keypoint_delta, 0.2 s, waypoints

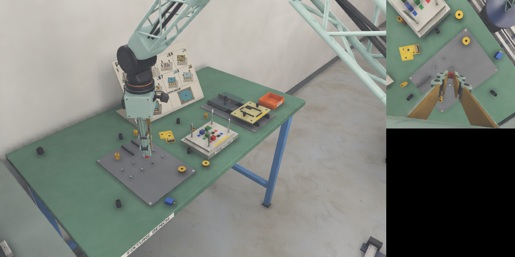R -161 626 772, -1 100 1, -1 1 -100, 17. Base. Camera 710, 1 57 82, 100 -1 0

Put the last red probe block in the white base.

R529484520503500488497499508 B500500500
